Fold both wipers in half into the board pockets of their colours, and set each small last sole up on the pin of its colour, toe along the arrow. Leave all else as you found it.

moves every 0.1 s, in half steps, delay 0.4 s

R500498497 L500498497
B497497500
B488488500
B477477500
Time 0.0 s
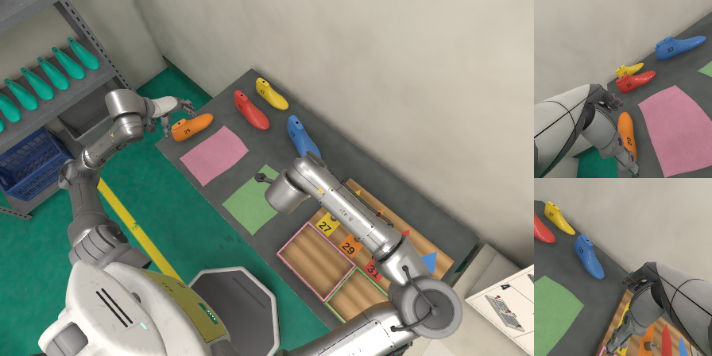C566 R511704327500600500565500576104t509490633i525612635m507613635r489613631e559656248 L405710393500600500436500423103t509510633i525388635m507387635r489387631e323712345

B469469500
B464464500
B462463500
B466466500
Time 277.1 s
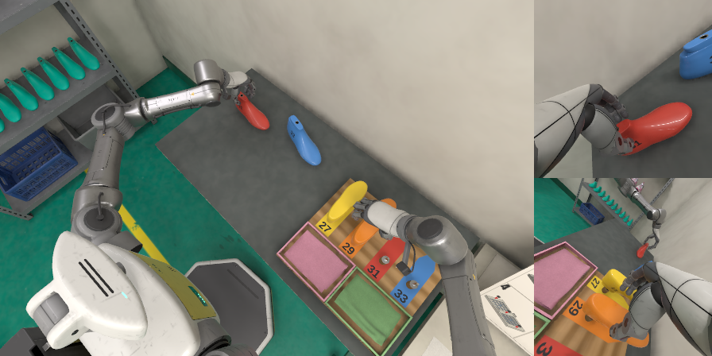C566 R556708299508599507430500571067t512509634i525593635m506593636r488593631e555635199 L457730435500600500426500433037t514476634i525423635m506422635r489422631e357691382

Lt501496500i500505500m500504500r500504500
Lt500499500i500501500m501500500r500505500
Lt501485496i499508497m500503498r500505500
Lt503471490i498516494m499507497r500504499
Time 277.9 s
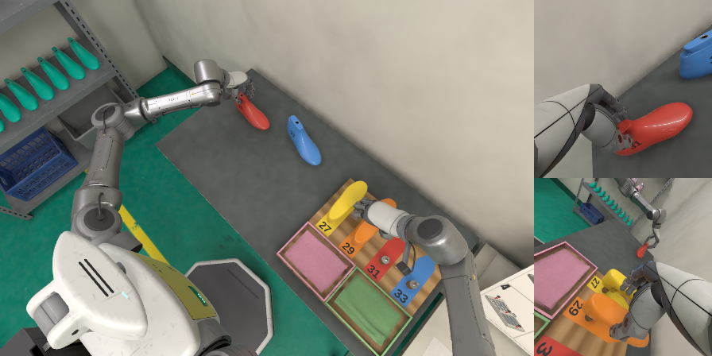C566 R556708299508599507430500571067t512509634i525593635m506593636r488593631e555635199 L457730435500600500426500433022t515469634i525432635m506430635r489431631e357691382

R499480498t500498500i500503500m500503500r500502500 L500476497507500505500t504465485
R499472498501500502500t500498500m500502500r500502500 L503464495509500508500t503465485
R497470497504500502500e494490502 L507456489511500509500t503465485
R500470497505500503500 L510450487513500512500t503465485
R500468497505500503500 L510450487515500514500t503465485
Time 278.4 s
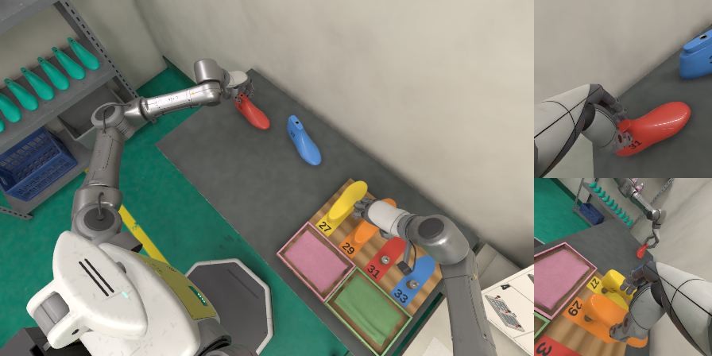C566 R556706299508599507430500571070t512508634i525594635m506594636r488594631e554634199 L457728435498600502426500433021t515469634i525432635m506430635r489432631e358690382

R500468497505502503500 L510452487513500512500t503465485
R500470497505502506500 L507454486513500512500t503465485
R499470496505500506500 L508452485516500513500t503465485
R499472498507500505500 L511456482510496512500t503465485e534474505
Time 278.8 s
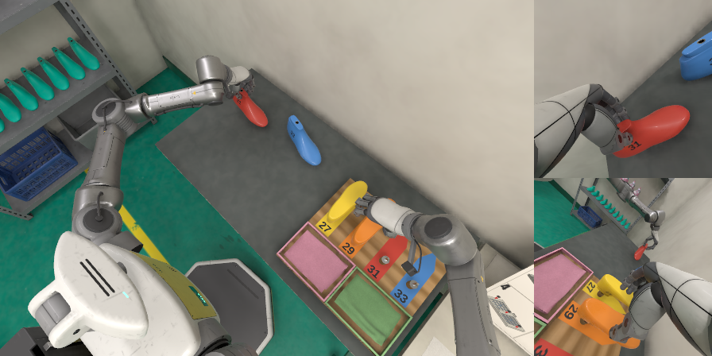C566 R556700300506599511430496571073t511507634i525596635m507596635r488596631e553632197 L459719433489599512426500433021t515469634i525432635m507431635r489432631e362685384

R497474500508502506500 L514460480502492509500t503465485e539474506
R495478504509502508500 L520464477493486504500t503465485
R494478505511502509500 L523470472484478503500t503465485
R494480508512502508500 L525470471480474501500t503465485
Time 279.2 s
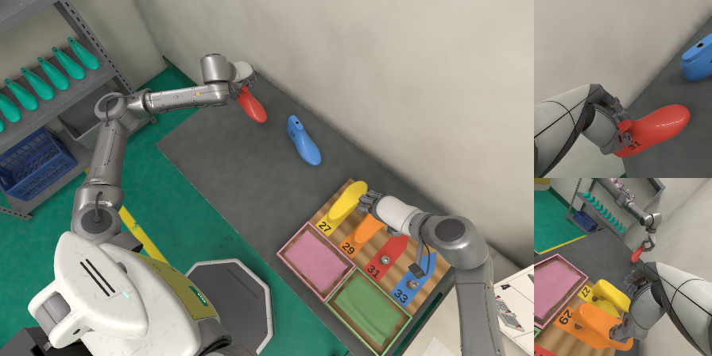C566 R556693300502599515431490571073t511507634i525596635m507596635r488596631e552632194 L461710431480596521427500432021t515469634i525432635m507431635r489432631e367680385

R494482508513502510500 L527470469479474500500t503465485
R492480509513502510500 L524470469479474500500t503465485
R492482506513502510500 L524472469480474501500t503465485
R492482506513502510500 L522474471482476500500t502465485
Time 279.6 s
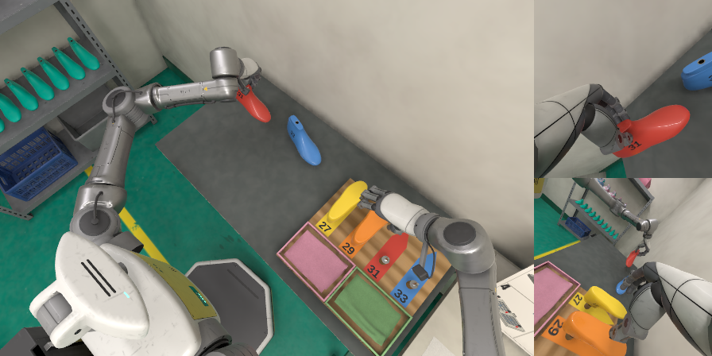C566 R555689301496597523433481571073t511507634i525596635m507596635r488596631e552634192 L466703425475597508438491422021t515469634i525432635m507431635r489432631e377676386

R492482506512502511500 L523474472480476498500t502465485e547476494
R492480509512502511500 L523472472479474500500t502465486e546462492
R492480509513502510500 L522474471480474501500t502465486e542458491
R491482508513502510500e503512500 L522474471480474501500t502465485e539458490
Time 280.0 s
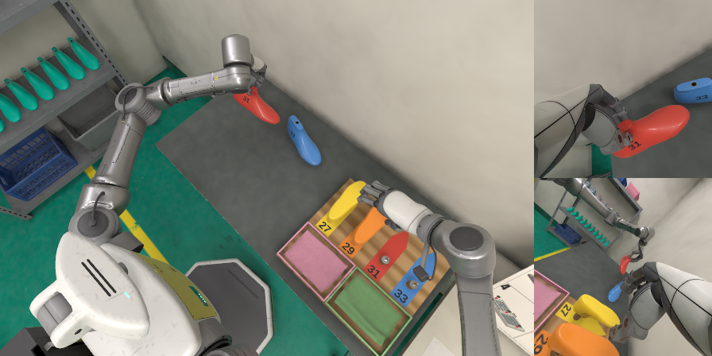C566 R553685304490594531435470570073t511507634i525596635m507596635r488596631e553636191 L471699419476596490453479414021t515469634i525432635m507431635r489432631e386674385

R491480508513502510500e504506502 L522470471480474498500t502465485e536456490
R491480508513502510500e505508503 L522470471480474498500t502465485r500506498e532458488
R491482508513502510500e505512503 L521474472479474500500t502465485e534462487
R492482509513502510500 L521474472479474500500t502465485e532462486
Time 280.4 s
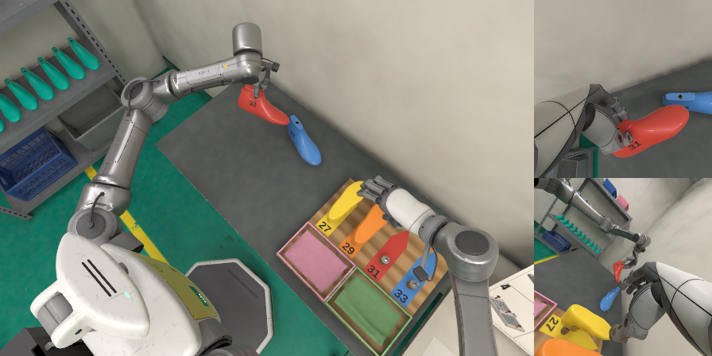C566 R552681306482590541440457567073t511507634i525596635m507596635r488596631e553639189 L477693411480593469472464411020t515468634i525432635m507431635r489432631e396664383

R492482509513502510500 L521474469480474498500t502465485e530464485
R489482509513502510500 L519474470480474498500t502466486r500505498e530472485
R489482509513502510500 L518472472479474500500t502466486e532484486
R489482509513502510500 L518474472477478498500t502466486m500510497e532492488
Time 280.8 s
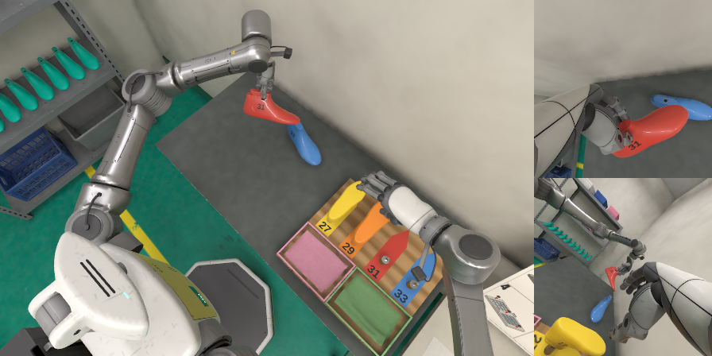C566 R550677309477584549443448564073t511507634i525596635m507596635r488596631e553640188 L482688404487587453488452413020t515468634i525432635m507431635r489433631e401657382

R491486511513502510500 L519480470478480495500t502466486
R489488512512502511500 L519486470475484492500t501466485
R488490510512502511500 L518490472472488489500t501466485m499510496
R488492510513502510500 L518492474471490488500t501466485
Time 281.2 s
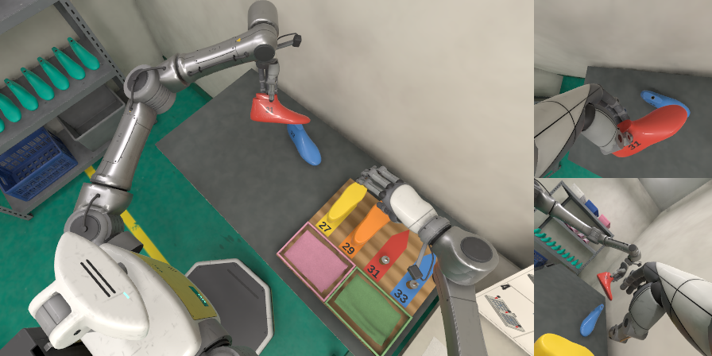C566 R549673311471577557449438559073t511507634i525596635m507596635r488596631e554642187 L488683397499579439504439421020t515468634i525432635m507431635r489433631e406651379

R486490512513502510500 L519492473471490488500t501466485
R488490513512502508500 L519492470473490486500t501466485
R488492513512502508500 L519492470473490486500t501466485
R485492513513502510500 L518492472471490488500t501466485r500504499
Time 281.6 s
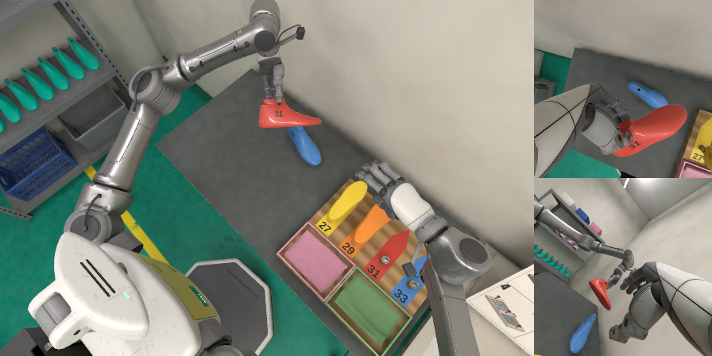C566 R547671314466568565456427553073t511507634i525596635m507596635r488596631e555645187 L494680390512563424508423437020t516468634i525432635m506431635r489433631e409653378

R486492512513502510500 L518494472471490488500t501466485
R486492512512502508500 L518494472473492486500t501466485
R486492512511502509500 L519494470473490486500t500466486
R485492513512502511500 L519492470471490488500t500466486
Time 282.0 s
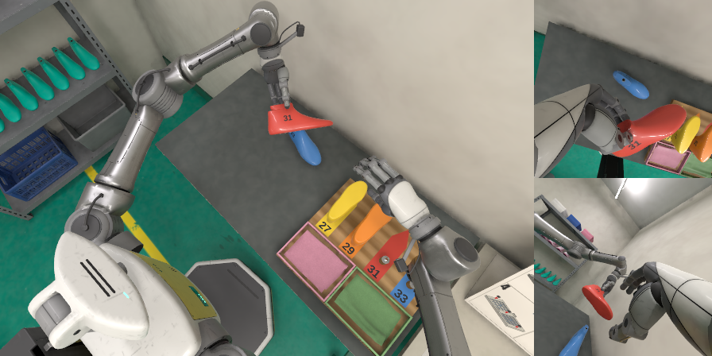C566 R544669318462559571462420546073t511507634i525596635m507596635r488596631e556649188 L500678383523545414505411455020t516468633i525432635m506431635r489433631e409657379

R488492513513502510500 L519494470471490488500t500466486
R488492513512502508500 L521496469473490486500t500466486
R486492512512502508500 L520494468473490486500t500466486e491532502
R485492513513502510500e507514518 L518494469470490486500t500466486
